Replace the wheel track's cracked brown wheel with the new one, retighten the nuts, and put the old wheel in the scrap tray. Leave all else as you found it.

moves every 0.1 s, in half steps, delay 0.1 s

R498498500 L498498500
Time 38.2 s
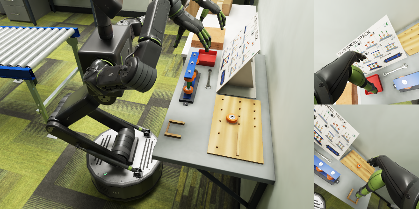C542 R527616464500600500599500486096t515488623i521606624m504606625r487607622l472604602e481607405 L560634542500600500401500514096t515512623i521394624m504394625r487393622l472396602e519635601

B499497499
B497488497
B493476494
B489465490
B487455487
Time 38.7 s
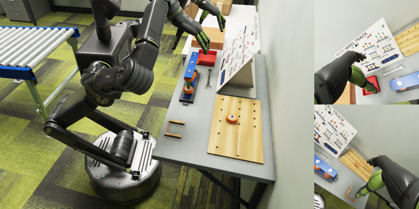C542 R525616457499600500599501485096t515488623i521606624m504606625r487607622l472604602e478607400 L558634535499600499401500515096t515512623i521394624m504394625r487393622l472396602e518635595

B485447485
B483442484
B481439483
B481438483
B482440484
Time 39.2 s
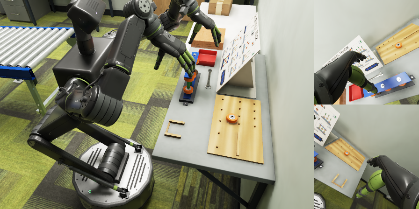C542 R507616422500600500598500479096t515488623i521606624m504606625r487607622l472604602e459607371 L545634498500600500402500521096t515512623i521394624m504394625r487393622l472396602e510635563

B483444485
B485450486
B488458488
B491468491
B494480494
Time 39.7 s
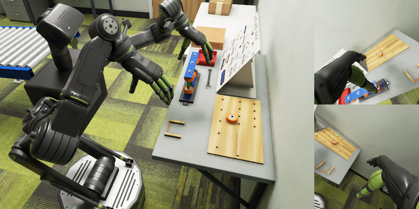C542 R490616392500600501596500474096t515488623i521606624m504606625r487607622l472604602e439607343 L531633466500600500404500526096t515512623i521394624m504394625r487393622l472396602e499635532

B497491498
hold
hold
hold
hold
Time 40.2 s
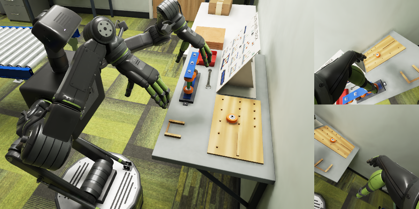C542 R488616390500600500596500473096t515488623i521606624m504606625r487607622l472604602e435607338 L530634463500600500404500527096t515512623i521394624m504394625r487393622l472396602e497635526

hold
hold
hold
hold
R498496500 L498496500
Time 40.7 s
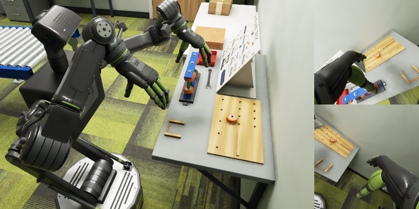C542 R488616389500600500596500473096t515488623i521606624m504606625r487607622l472604602e434607337 L530634462500600500404500527096t515512623i521394624m504394625r487393622l472396602e497635526

R498488500e500490500 L498486500e500490500
R496474500e500476500 L498474500e500476500
R496460500e500464500 L498460500e500464500
R498450500e500456502 L496450500e500456498
R498448500e500454504 L496448500e500452496
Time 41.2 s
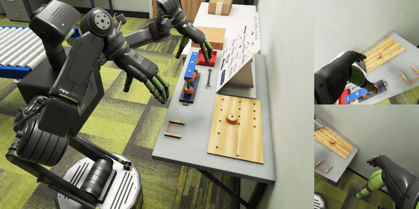C542 R488610389500600500596500473096t515488623i521606624m504606625r487607622l472604602e434603337 L530627463500600500404500527096t515512623i521394624m504394625r487393622l472396602e497630526

R498454500e502458502 L498454500e500458498
R498458500e502460500 L498458500e500460500
R498458500e500458500 L498458500e500460500
R498458500e500460500 L498458500e500460500
R496458500e500460500 L498458500e500460500
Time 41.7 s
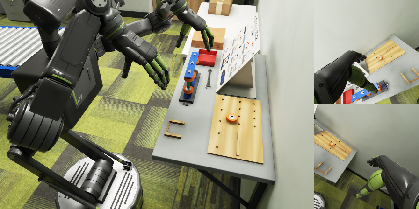C542 R488598389500600500596500473096t515488623i521606624m504606625r487607622l472604602e434591338 L530615462500600500404500527096t515512623i521394624m504394625r487393622l472396602e497618526

R496458500e500460500 L498458500e500460500
R498458500e500460500 L498458500e500460500
R498460500e502462500 L498458500e500460500
R498458500e502460500 L498458500e500460500
R498456500e500458500 L496456500e500460500
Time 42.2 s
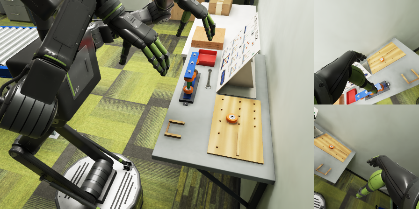C542 R488587389500600500596500473096t515488623i521606624m504606625r487607622l472604602e434580338 L530604462500600500404500527096t515512623i521394624m504394625r487393622l472396602e497607526

R496460500e500460498 L496460500e500462500
R496472500e500468494 L496472500e500470504
R498486500 L498486500
hold
hold
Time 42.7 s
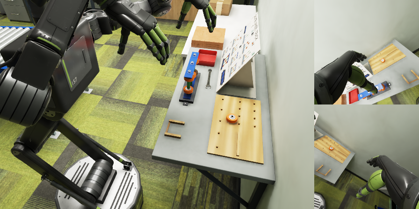C542 R488580389500600500596500473096t515488623i521606624m504606625r487607622l472604602e434571337 L530597462500600500404500527096t515512623i521394624m504394625r487393622l472396602e497598526

hold
hold
hold
E512509
E533525
E551538
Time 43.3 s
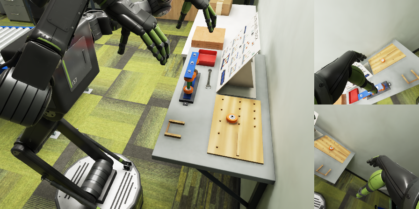C542 R488580389500600500596500473096t515488623i521606624m504606625r487607622l472604602e434571337 L530597462500600500404500527096t515512623i521394624m504394625r487393622l472396602e497598526

E550538
hold
hold
hold
hold
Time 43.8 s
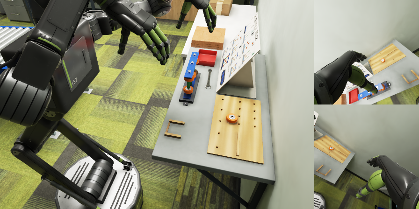C542 R488580389500600500596500473096t515488623i521606624m504606625r487607622l472604602e434571337 L530597462500600500404500527096t515512623i521394624m504394625r487393622l472396602e497598526

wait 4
Li499500500m500513500r500505501
Li496500500m500539491r500528499l501515506
Li495500500m501556468r501560478l505546502
Li495500500m502546454r502558452l507563477
Lm502522460r504534448l506547454
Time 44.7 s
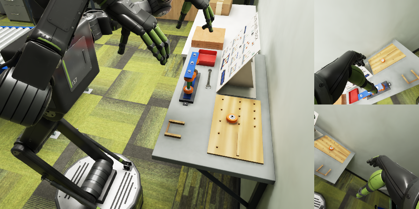C542 R488580389500600500596500473096t515488623i521606624m504606625r487607622l472604602e434571337 L530597462500600500404500527083t515512623i518394624m504434614r486426619l473415609e497598526

Lr502508467l504518458
Li500499500l500500480
Lr500499497l501500496
Ll501500498
L509516520496500501500t500489502i500512502r500500499l500500497e491514529
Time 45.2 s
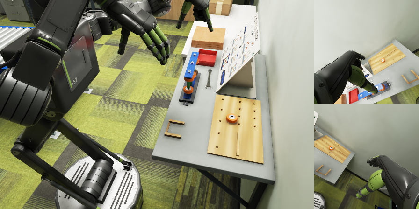C542 R488580389500600500596500473096t515488623i521606624m504606625r487607622l472604602e434571337 L530597462500600500404500527072t515512623i515394624m506456575r490460567l478461562e497598526

L528546553486502502500t500488501i500512501e474542573
L539570581479502505500t500487501i500512501
L540576590477502504500t500491497i500505498
L540572588477504504500t500490491i500508489
R496498499 L541572584477504504500t500487483i500510484
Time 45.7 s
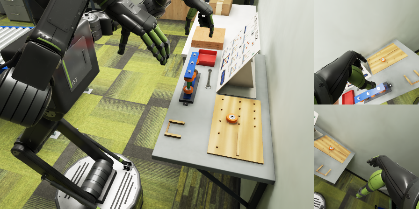C542 R488580389500600500596500473096t515488623i521606624m504606625r487607622l472604602e434571337 L537610476497599487404501528049t515497624i515410626m506456575r490460566l478461559e489610543

L542572580477502504500i501510484
L544572580477502504500t501489490i501510491
L544572580477502502500t501490496i501510497
L542576580477502502500t501489499i501512500
L540578580479502505500t500499499i500502499
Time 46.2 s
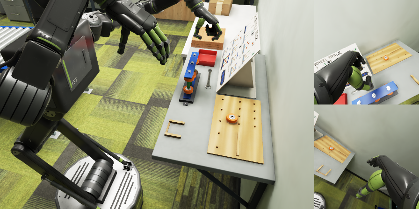C542 R488580389500600500596500473096t515488623i521606624m504606625r487607622l472604602e434571337 L549630498492594466405503531023t516479607i516427608m506456575r490460566l478461559e474621560

L540578578479502505500t500493497i501507496m500500497r500499498l501499498e482516509
L536582567481502503500t501497500i501503500m500501500r500500501l501500500e494522499
L530588554488500500500t500499500i501508499m500500499r499500500l501500500
L520594536494500501500t501491497i502514495m500500498r500500498l500500498
L514594525t500500501i500501500m500500501r500500501l500500501
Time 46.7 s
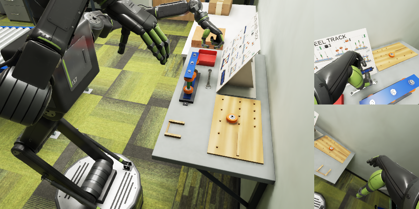C542 R488580389500600500596500473096t515488623i521606624m504606625r487607622l472604602e434571337 L560653517488586450405505532010t517472606i518436607m506457574r490460566l479461559e470627561

L508592515t501500501i499494502r500500501l500500501
L504590513i498491504
L502586511t500501501
L499580504
L498568500
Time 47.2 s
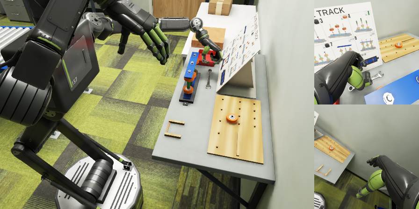C542 R488580389500600500596500473096t515488623i521606624m504606625r487607622l472604602e434571337 L563679522488585449405505532009t518471606i518436607m506457574r490460566l479461559e471637557

L498552498
L498530498
L498510498
hold
hold
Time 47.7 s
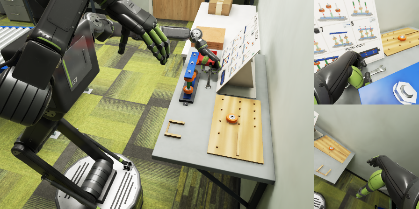C542 R488580389500600500596500473096t515488623i521606624m504606625r487607622l472604602e434571337 L563691522488585449405505532009t518470607i518435608m506457574r490460566l479461559e472643553

hold
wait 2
L496494499
hold
L496494497
L496496497
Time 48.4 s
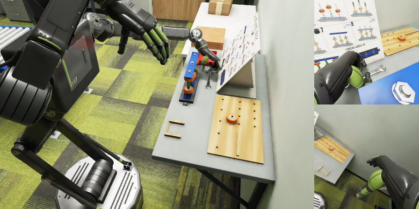C542 R488580389500600500596500473096t515488623i521606624m504606625r487607622l472604602e434571337 L563691522488585450405505532009t518470607i518435608m506457574r490460566l479461559e472642554

hold
L498498500
L498508498
L501518496
L500524498
L500522500e506502491
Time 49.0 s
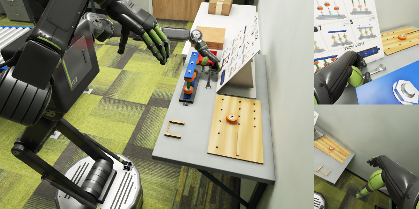C542 R488580389500600500596500473096t515488623i521606624m504606625r487607622l472604602e434571337 L563693522488585449405505532009t518470607i518435608m506457574r490460566l479461559e472643552

L498514500e503500494
hold
hold
hold
L498498500
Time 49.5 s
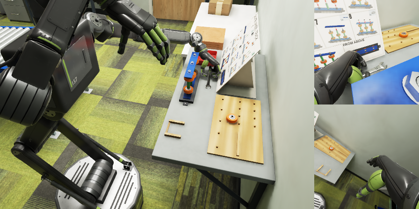C542 R488580389500600500596500473096t515488623i521606624m504606625r487607622l472604602e434571337 L563697522488585449405505532009t518470607i518435608m506457574r490460566l479461559e473644551

L498502500
L498504500
L496504499
L496504499
L498506500502500498500
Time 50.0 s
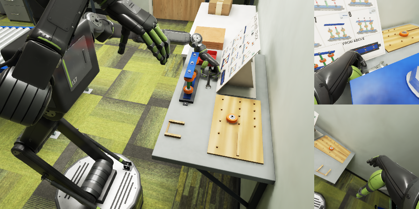C542 R488580389500600500596500473096t515488623i521606624m504606625r487607622l472604602e434571337 L563698522488585450405505532009t518470607i518435608m506457574r490460566l479461559e473645551

L498506500
L498506500
hold
L498498498
hold
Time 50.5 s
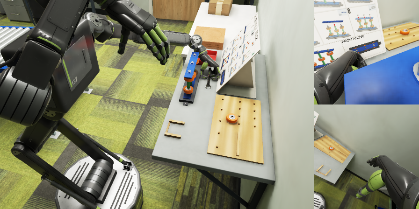C542 R488580389500600500596500473096t515488623i521606624m504606625r487607622l472604602e434571337 L563700522488586450405506532009t518470607i518435608m506457574r490460566l479461559e473645550

hold
L498498498t500498499i500501499
L498500498t501495498i501505498m500500498r500500499l500500499
L496500499t500498499i500502499m500500499r501500500l501500500
Lt501495498i501505498m500500498r500500498l500500498
L498498500t500491497i501508497m500500497r500500497l501500497
Li501507497
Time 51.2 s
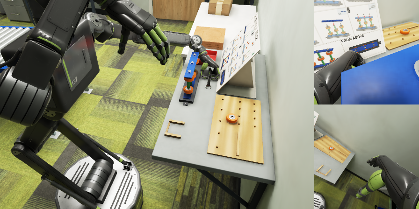C542 R488580389500600500596500473096t515488623i521606624m504606625r487607622l472604602e434571337 L563701522488586450405505532004t518467605i518439606m507457573r490460565l479461559e473646550

Lt499504502i499497503m500500502r500500502l500500502
Lt500503501i500499502
Lt500499500i500502500m500500502r500500502l500500502
Lt500494497i501506497m500500497r500500497l501499498
Lt500492497i501507497r500500497
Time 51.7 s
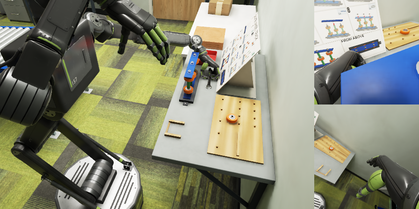C542 R488580389500600500596500473096t515488623i521606624m504606625r487607622l472604602e434571337 L563701522488586450405505532004t518467606i518439608m507457573r490460566l479461559e473646550

L496498499i501506497m500500497r500500497l501500497
L496500499m500500497r500500497l500500498
L498502498i501507497m500500497l500500498
L498502498m500500497r500500497l500500498
Lm500500497r500500497l500499498
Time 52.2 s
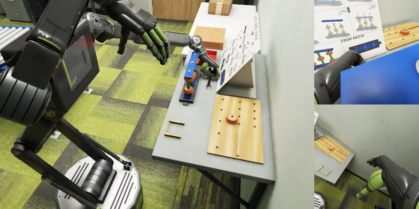C542 R488580389500600500596500473096t515488623i521606624m504606625r487607622l472604602e434571337 L563701522489586450405506532001t518465606i518441607m507457568r490460561l479460555e473646550

hold
L496504499m500499497r500499498l500499498
hold
hold
Lt500493497m500499499r499499499l500499499
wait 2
L498490498r500498499
L498482498500500502500
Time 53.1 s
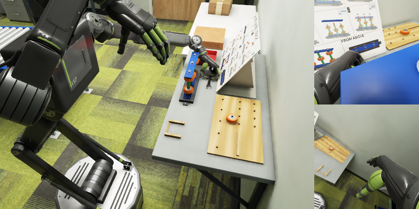C542 R488580389500600500596500473096t515488623i521606624m504606625r487607622l472604602e434571337 L563701522489586450405506532002t518465606i518441607m507455563r490459557l478458551e474646549

L498470498
L496462497
L496454499
L496454499
L498470500
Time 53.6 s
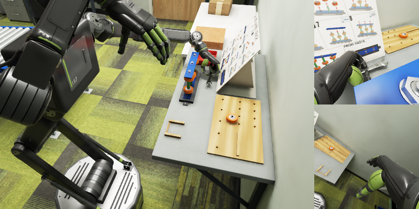C542 R488580389500600500596500473096t515488623i521606624m504606625r487607622l472604602e434571337 L563694522488586450405505532002t518465606i518441608m507455563r490457556l478458551e472643552

hold
L498496498
hold
hold
hold
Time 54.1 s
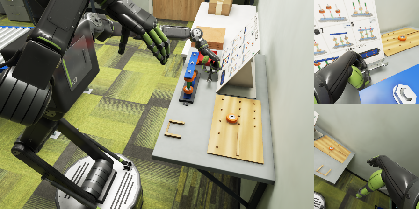C542 R488580389500600500596500473096t515488623i521606624m504606625r487607622l472604602e434571337 L563691522488586450405505532002t518465606i518441608m507455563r490457556l478458551e472642553

L501466496
L504436488
L499430469
L488446447
L479468421
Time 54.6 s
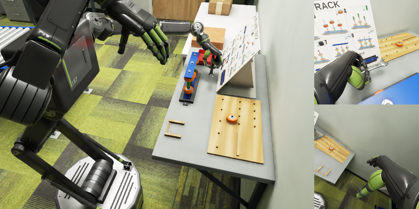C542 R488580389500600500596500473096t515488623i521606624m504606625r487607622l472604602e434571337 L563680518488586450405505532002t518465606i518441608m507455563r490457556l478458551e472638555

L469490404e492496509
L467500395e495500503
L467498395e503504496
L467498393e510506489
L467496393e515512482
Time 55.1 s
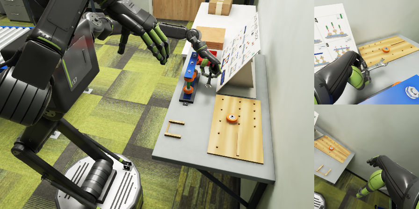C542 R488580389500600500596500473096t515488623i521606624m504606625r487607622l472604602e434571337 L556678491488586450405505532002t518465606i518441608m507455563r490457556l478458551e470637557

L469492394e520516475
L467492393498500500500e523518469
L467492395
L464496397
L462498398
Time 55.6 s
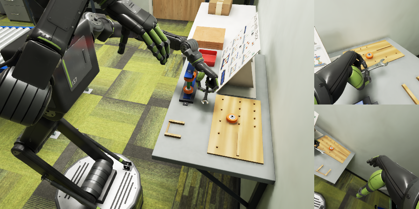C542 R488580389500600500596500473096t515488623i521606624m504606625r487607622l472604602e434571337 L547677463488586450405505532002t518465606i518441608m507455563r490457556l478458551e475641550

L462498400
L454506411
L443516426500502500500
L433522442
L427526453500502500500
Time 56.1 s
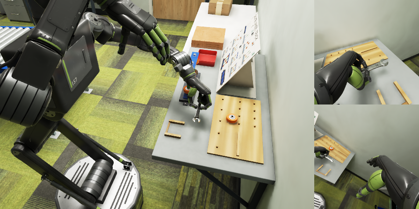C542 R488580389500600500596500473096t515488623i521606624m504606625r487607622l472604602e434571337 L535679439488585450406505532002t518465606i518441608m507455563r490457556l478458551e480650539

L421528461
L421528463500502500500
L434532469
L451534476500502500500e486524489
L473536490
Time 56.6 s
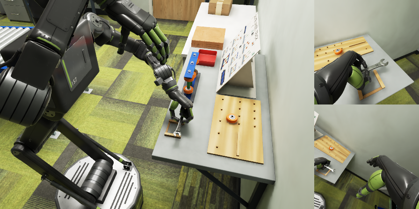C542 R488580389500600500596500473096t515488623i521606624m504606625r487607622l472604602e434571337 L516688429487586450406505533002t518465606i518441608m507455563r490457556l478458551e475659534

L490536496
L498536502
L500532502
L500518502
Lt501495497i501505497
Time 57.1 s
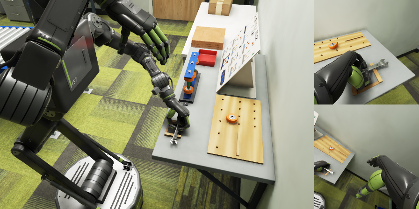C542 R488580389500600500596500473096t515488623i521606624m504606625r487607622l472604602e434571337 L514698428487586450406505534002t518465606i518441608m507455563r490457556l478458551e472663534

Lt500498499i500502499
Lt500501500i500499500
Lt500502500i500498500
hold
Lm500501503r500501502l500501501
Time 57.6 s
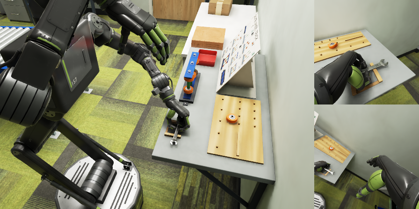C542 R488580389500600500596500473096t515488623i521606624m504606625r487607622l472604602e434571337 L514698429487586450406505534004t518466606i518440608m507455563r490457556l478458551e472663534

Lt500501500m500501507r500503503l500500503
Lm500502507r500501505l500501504
Lt500506502i499495500m500501507r500501503
Lm500500505r500500502l501502505
Lt499505500r500500502l501502503
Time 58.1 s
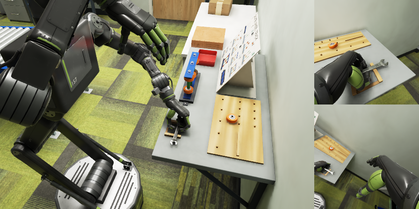C542 R488580389500600500596500473096t515488623i521606624m504606625r487607622l472604602e434571337 L514698429487586450406505534008t518470607i518436608m507457571r490459561l478459555e472663534

Lt500502499i500498500r500500502l501501503
Lr500500502
Lr500500502l500500501
L498496500r500500502l500500501
L498478502502500500500r500500502
L500458502508500501500r500500502
L501454504526500502500
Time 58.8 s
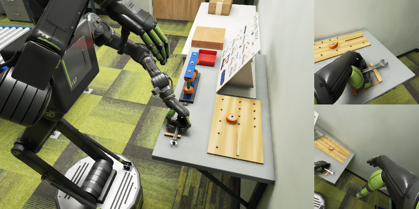C542 R488580389500600500596500473096t515488623i521606624m504606625r487607622l472604602e434571337 L514696429487586451406505534013t518473606i517433608m507457574r490459565l478461560e472663534

L501458504542498505500
L501462506550498506500
L501464508552498507500
L502464511552498507500e558452431
L502468511548498506500e550452431
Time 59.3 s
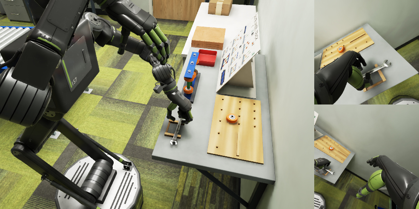C542 R488580389500600500596500473096t515488623i521606624m504606625r487607622l472604602e434571337 L515686432483597483406489531013t518473606i517433608m507457574r490459566l478461560e486655522

L501478508532500505500
L497490504512500502500
hold
hold
hold
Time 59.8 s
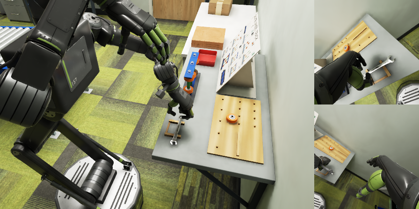C542 R488580389500600500596500473096t515488623i521606624m504606625r487607622l472604602e434571337 L515682434480598506406479527013t518473606i517433608m507457574r490459566l478461560e492648512

hold
L500500500
hold
L498500502
hold
hold
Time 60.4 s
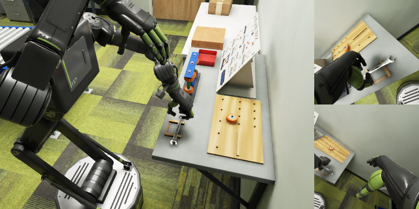C542 R488580389500600500596500473096t515488623i521606624m504606625r487607622l472604602e434571337 L515682434480598505406480527013t518473606i517433608m507457574r490459566l478461560e492648512

hold
Lt500500501i500499502m499500501
Lt500506509i499491511m499499512
Lt500520517i501477517m498486535
Lt499531515i503467513m499463546
Lt498531507i506473505m501443537
Lt499520500i506486499m502457517
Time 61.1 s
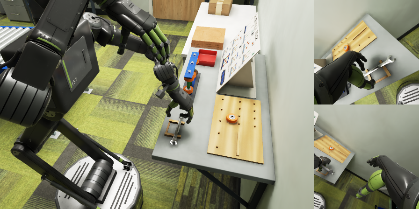C542 R488580389500600500596500473096t515488623i521606624m504606625r487607622l472604602e434571337 L515682434480598505406480527064t517498624i519403626m504434617r490459566l478461560e492648513

Lt498509499i504495499m501474502
Lt499504499m500488499
hold
L500500500502500502500t500492501i500507501m500506500
L500516498504500513500t500483501i500512501m500512500
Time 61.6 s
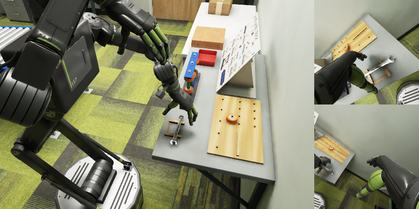C542 R488580389500600500596500473096t515488623i521606624m504606625r487607622l472604602e434571337 L515682434480598506406479527096t515512623i524394624m506394625r490459566l478461560e492648512

L503532494506500525500t500484501i500514501m500512500
L501526494505500521500t500487500i500512500m500512500
L499508496503500509500t500486500i500512500m500512500
Lt500486500i500511500m500512500
L498498502t500487500i500512500m500512500
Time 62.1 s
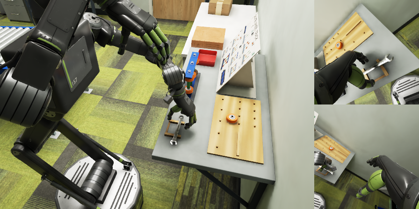C542 R488580389500600500596500473096t515488623i521606624m504606625r487607622l472604602e434571337 L515687433467594509410466525058t515488624i524415625m506415625r490459566l478461560e492649509

Lt500490500i500512500m500512500
Lt500496500
Lt501491498i499505499m500505499r500500499l500500499
Lt500498500i500504500m500504500r500501500l501500500
Lt500495499i500504499m500504499
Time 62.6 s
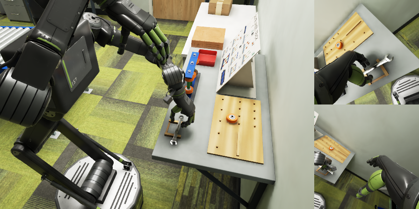C542 R488580389500600500596500473096t515488623i521606624m504606625r487607622l472604602e434571337 L515687433467594509410466526030t516474624i523429625m506429625r490459565l478461559e492649509

Lt501482495i499512498m500511497r500500498l500500498
Lt500497500i500502500m500502500r500499500l499500500
Lt501488497i499506499m500506499r500499498l500500498
Lt499511503i501494501m500495502r500500502l501500501
L498500502t499510502l501500501
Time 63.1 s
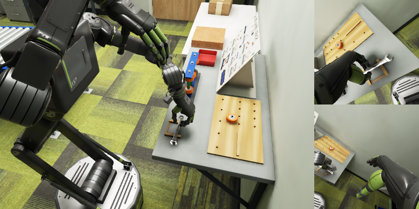C542 R488580389500600500596500473096t515488623i521606624m504606625r487607622l472604602e434571337 L515687433467594509410466525011t516463622i523437624m506437624r490459564l478461558e492649509

L498514502
L496532499
L496538499
L496534499
L498520500
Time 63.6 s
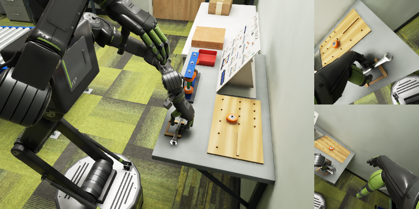C542 R488580389500600500596500473096t515488623i521606624m504606625r487607622l472604602e434571337 L515694433467594509410466525028t515475624i524432625m506432625r490460566l479461559e491652509

hold
Li500499501
Li500498501
Lm501499500
hold
Lt500496500i501502501m500504500
Lt500495500i501503500
Li500504500m500505500
